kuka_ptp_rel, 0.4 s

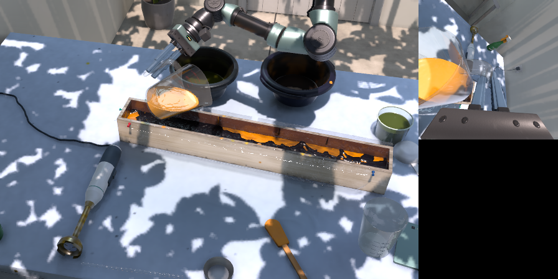R joints -13 51 108 121 13 -77 47, 370 -401 254, 70 -56 -44, -6 -65 75, 10. Torso joints 682. Camera 1489 -66 1143, -70 -11 -70, -17 98 1

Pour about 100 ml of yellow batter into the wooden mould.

PTP_REL {A1 -0.09, A2 -0.06, A3 0.02, A4 -0.08, A5 0.11, A6 0.28, A7 -0.21}
GRIP(0.0)
